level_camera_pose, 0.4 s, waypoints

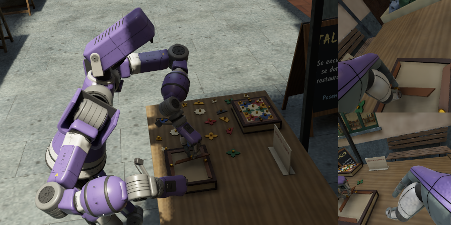R -59 923 1070, -2 71 71, 100 0 2, 15, tips 15 26 124, 15 68 125, 6 44 74, -10 40 66. L 2 1036 1375, 0 100 0, -79 0 62, 0, tips 15 -37 125, 16 -59 126, 7 -45 63, -10 -43 56. Base. Camera 1135, -4 51 86, 100 9 0
R485731517498571571600500502015t500500500i500500500m500500500r500500500 L500759594500600500421500562000t500500500i500500500m500500500r500500500 B500500500

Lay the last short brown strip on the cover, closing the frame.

R485731517498570571600500502014 L500761574500600500435500576000t502491497i501508498
